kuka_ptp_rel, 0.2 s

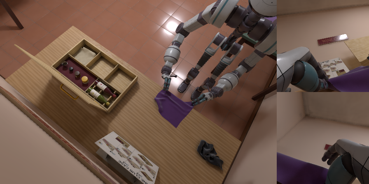R joints 9 27 -12 98 14 38 15, 622 -223 808, 90 40 -20, 22 0 98, 83, tips 22 7 153, 30 111 155, 6 110 155. L joints 3 7 -13 114 -38 10 53, 582 29 828, 79 -45 -42, -47 1 -88, 0, tips 21 -49 154, 30 -63 155, 6 -62 155. Torso joints 480. Base. Camera 1336 -141 2197, -37 -17 -91, -58 81 8

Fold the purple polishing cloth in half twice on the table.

R: PTP_REL {A1 0.08, A2 -0.56, A3 -0.15, A4 -1.35, A5 -0.79, A6 3.87, A7 -0.67}
R: GRIP(82.5)
R: SET_thumb({thumb_x 0.0, thumb_y 2.6, thumb_z 0.0})
R: SET_index({index_x 0.0, index_y 1.8, index_z 0.0})
